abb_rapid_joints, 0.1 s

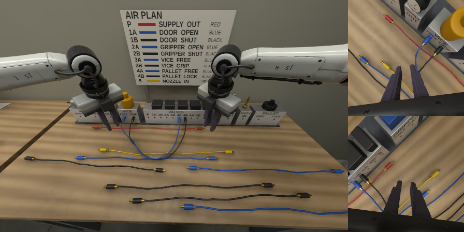R joints 110 32 -105 98 -81 85 -63, 487 -148 112, 11 -7 -99, -79 -61 -4, 22. L joints 107 47 -100 102 -88 91 -78, 491 253 112, 12 12 -98, 74 -67 1, 22. Torso joints 328. Base. Head 0 41. Camera 154 0 455, 75 0 -66, 0 -100 0
T_ROB_R: MoveAbsJ [110.4,32.0,-104.6,98.3,-80.6,85.2,-63.2], vmax, fine, tool0;
T_ROB_R: g_MoveTo 21.7;
T_ROB_L: MoveAbsJ [106.9,46.5,-100.4,101.8,-88.1,91.2,-77.7], vmax, fine, tool0;
T_ROB_L: g_MoveTo 21.7;
Set_torso [327.7];
Set_base [0.0,0.0,0.0];
Set_head [-0.1,41.1];

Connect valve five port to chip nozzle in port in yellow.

T_ROB_R: MoveAbsJ [112.7,34.8,-107.9,102.8,-79.7,85.9,-49.6], vmax, fine, tool0;
T_ROB_L: MoveAbsJ [108.0,48.2,-102.6,104.5,-87.2,92.6,-64.7], vmax, fine, tool0;
Set_torso [326.7];
Set_base [-0.2,0.0,0.0];
